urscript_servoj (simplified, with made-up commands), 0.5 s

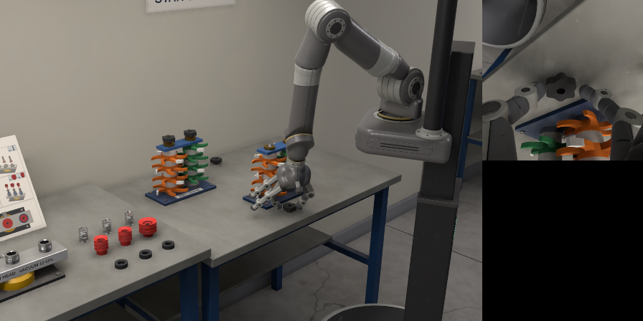R joints -57 50 -22 136 10 -1 6, 376 116 30, 16 -25 -95, 89 45 3, 47, tips 0 -36 176, 30 125 157, 0 34 178, -30 125 157. Torso joints 865. Base. Camera -155 1955 903, 34 -87 -35, -93 -36 1
servoj([-1.0035, 0.8716, -0.3914, 2.3764, 0.1815, -0.0160, 0.1050])
rq_move(176)
set_thumb([0.000, -0.036, 0.176])
set_index([0.030, 0.125, 0.157])
set_middle([0.000, 0.034, 0.178])
set_ring([-0.030, 0.125, 0.157])
set_torso([0.865])
set_base([0.000, 0.000, 0.0000])

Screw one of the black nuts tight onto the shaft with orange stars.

servoj([-0.9969, 0.8796, -0.3843, 2.3730, 0.1843, -0.0262, 0.1078])
rq_move(215)
set_thumb([0.000, -0.025, 0.174])
set_index([0.030, 0.122, 0.159])
set_middle([0.000, 0.021, 0.175])
set_ring([-0.030, 0.121, 0.160])
set_base([0.000, 0.000, -0.0002])
